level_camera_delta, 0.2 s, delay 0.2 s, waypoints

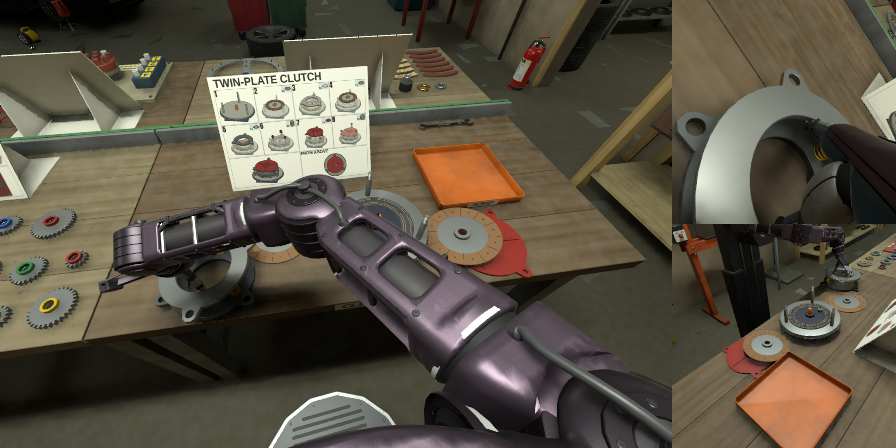R -288 530 256, 19 96 -23, -30 28 91, 81, tips 2 14 106, 19 120 82, 2 129 86, -15 123 80, -32 103 71. Base. Head -13 52. Camera 1433, 0 79 61, 100 0 0

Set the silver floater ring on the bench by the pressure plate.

R500500500499500499500t500469491i502503496m503508488r493507488l499500500 B500500500
